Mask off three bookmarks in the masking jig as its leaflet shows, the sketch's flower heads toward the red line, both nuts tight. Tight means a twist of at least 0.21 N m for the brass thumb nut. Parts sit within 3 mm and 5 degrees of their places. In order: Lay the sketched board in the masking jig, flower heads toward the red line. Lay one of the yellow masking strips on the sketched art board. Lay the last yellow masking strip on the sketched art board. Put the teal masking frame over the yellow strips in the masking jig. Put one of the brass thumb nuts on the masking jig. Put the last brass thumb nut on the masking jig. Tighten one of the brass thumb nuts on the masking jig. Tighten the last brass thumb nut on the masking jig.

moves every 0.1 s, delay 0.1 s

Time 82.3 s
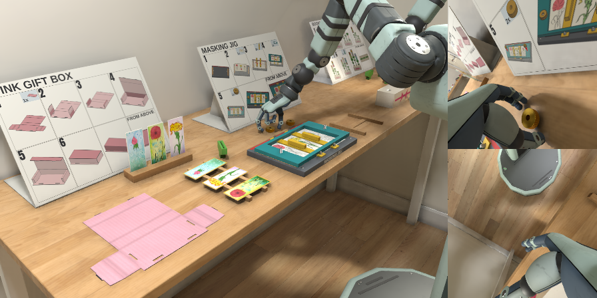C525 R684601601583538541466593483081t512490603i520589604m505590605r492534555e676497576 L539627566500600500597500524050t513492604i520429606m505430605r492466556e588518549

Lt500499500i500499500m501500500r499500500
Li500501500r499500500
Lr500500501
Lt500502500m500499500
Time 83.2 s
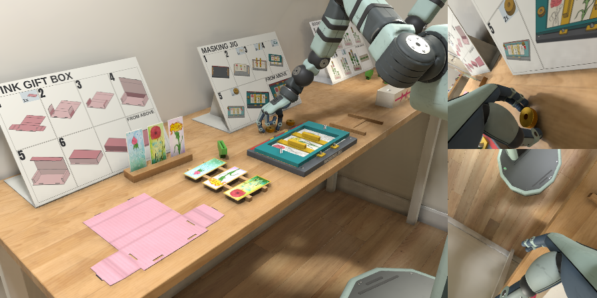C525 R684601601583538541466593483081t512490603i520589604m505590605r492534555e676497576 L539628566500600500597500524039t513486604i520434606m506435605r492466556e588518549

Lt500496500i500506500m500505500
Lt500496500i500506500m500505500
Lt500496500i500506500m500505500
Lt500496500i500506500m500505500
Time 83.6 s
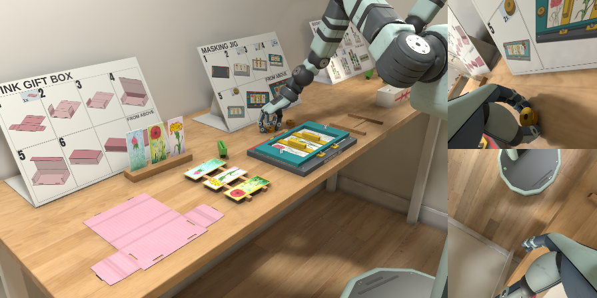C525 R684601601583538541466593483081t512490603i520589604m505590605r492534555e676497576 L539628566500600500597500524028t513482604i520441606m506441605r492466556e588518549

Lt500496500i500506500m499500500
Lt500497499i500502499m500501499
Lt501490497i499505498m500504498r500500498
Lt501484495i499507497m500508497
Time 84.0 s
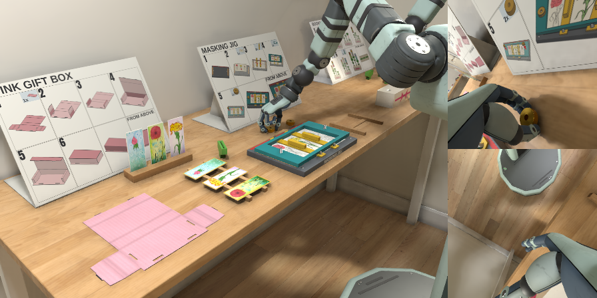C525 R684601601583538541466593483081t512490603i520589604m505590605r492534555e676497576 L539628566500600500597500524025t513481605i520444606m505442605r492466556e588518549

Lt501487497i499506498m500506498r500500497
Li499507498
L500495499r500500498
L501488499m499506498r500500498
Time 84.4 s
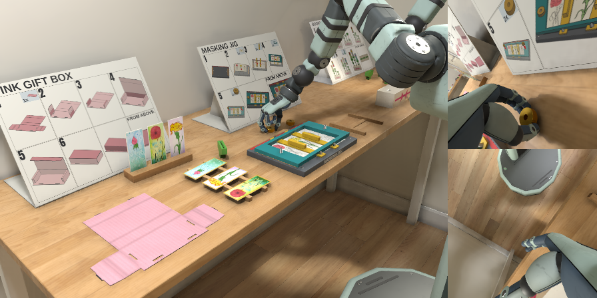C525 R684601601583537541466593483081t512490603i520589604m505590605r492534555e676497576 L539628566500600500597500524023t513479604i520444605m506443605r492466553e588519549

L501480499
L501475499t501487497m500507498r500500498
L500474499r500500498
L500477499t501485496i499508498m500507498r500500498
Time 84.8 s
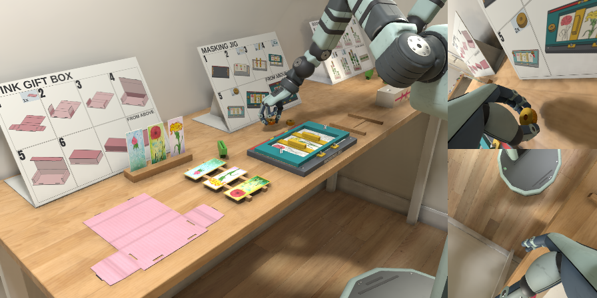C525 R684601601583537541466593483081t512490603i520589604m505590605r492534555e676497576 L539621566500600500597500524023t513479604i520445605m505443605r492466551e589513546

L500482499t501483496m499508498r500499498
L501487500t501482495i498509498m499508497
L501492500
Lm500509497r500499499
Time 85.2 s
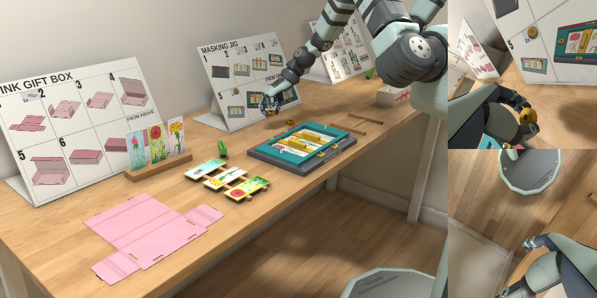C525 R684601601583537541466593483081t512490603i520589604m505590605r492534555e676497576 L540613566500600500597500524022t513479604i520445605m505443605r492465548e591508543

hold
hold
B498503504
B492511515
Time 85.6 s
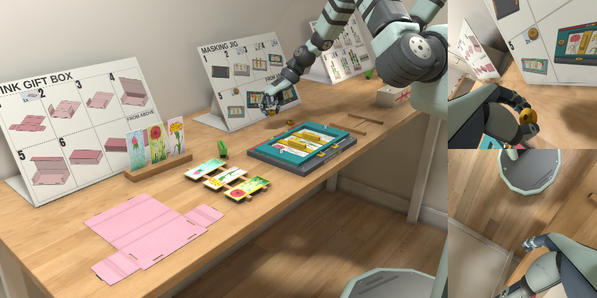C525 R684601601583537541466593483081t512490603i520589604m505590605r492534555e676497576 L540613566500600500597500524022t513479604i519445606m505443605r492464547e591507542

B482523531
B473534547
B466542558
B462547565
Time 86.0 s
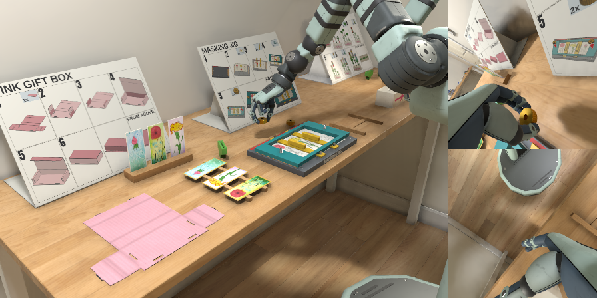C525 R668601591578538549468593480081t512490603i520589604m505590605r492534555e665497567 L528613542500600500594500534022t513479604i519445606m505443605r492464547e583507527

B460548566
B463545563
B468538555
B476529542
